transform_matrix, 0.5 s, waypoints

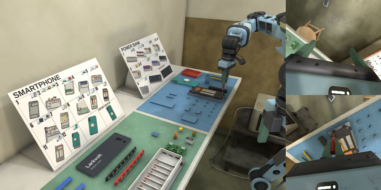R 295 -325 916, 0 0 -100, 58 82 0, 11. L 290 389 1041, 0 0 -100, -25 97 0, 110. Base. Camera 529 855 1418, 16 -87 -46, -98 -17 0
right matrix: -0.817 0.576 -0.004 0.295 0.576 0.817 -0.003 -0.325 0.001 -0.005 -1.000 0.916; gripper: 0.011
left matrix: -0.967 -0.255 -0.003 0.290 -0.255 0.967 0.001 0.389 0.003 0.002 -1.000 1.041; gripper: 0.110
base: 0.000 0.000 0.000

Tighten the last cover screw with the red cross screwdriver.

right matrix: 0.066 0.998 -0.001 0.295 0.998 -0.066 0.000 -0.326 0.000 -0.001 -1.000 0.915; gripper: 0.004
